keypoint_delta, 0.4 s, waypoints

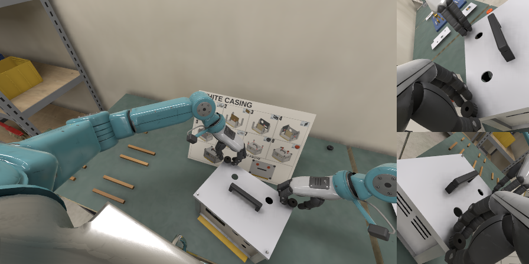R 272 509 192, 1 100 0, -89 0 46, 28, tips 15 25 124, 24 68 125, 7 68 125. L 101 508 340, -1 100 0, -96 -1 29, 28, tips 15 -25 125, 24 -68 126, 6 -68 125. Base. Head 28 48. Camera 1515, 0 74 67, 100 0 0

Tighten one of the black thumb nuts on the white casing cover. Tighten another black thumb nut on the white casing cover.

R500499500505501543494500457t500500500i500501500m500500500 L499499500513501462494500538t500499500i500500500m500500500 B500500500
